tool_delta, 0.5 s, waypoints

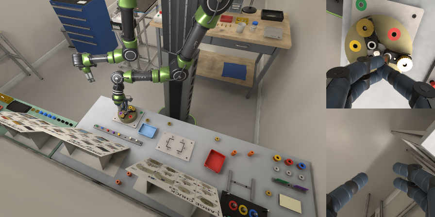R -605 846 915, 1 100 0, 34 0 -94, 34, tips 0 -26 146, 12 25 147, -12 25 146. L -300 837 607, 0 100 7, -26 7 -96, 0, tips 0 4 144, 12 -4 146, -12 -3 146. Base. Camera 1808, -4 81 58, 100 4 0

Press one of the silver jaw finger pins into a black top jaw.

R500500500500500500501t500499500i500500500m500499500 L501500505t500494497i500505498m500505498 B500500500
